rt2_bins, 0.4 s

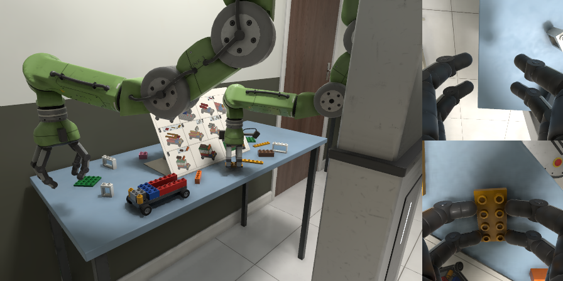R 369 -109 15, 0 0 -100, -69 73 0, 26, tips 19 -22 130, 18 20 130, -18 21 130, -18 -20 130. L 468 424 113, 0 0 -100, 5 -100 0, 45, tips 19 31 147, 18 -30 147, -18 -31 147, -18 30 147. Base. Camera -237 587 413, 69 -66 -31, -69 -72 0

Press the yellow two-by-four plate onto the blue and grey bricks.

0 130 135 146 128 128 128 208 128 128 128 128 128 128 128 128 128 128 128 128 128 128 128 128 128 128 163 128 128 128 128 128 128 128 128 128 128 128 128 128 128 128
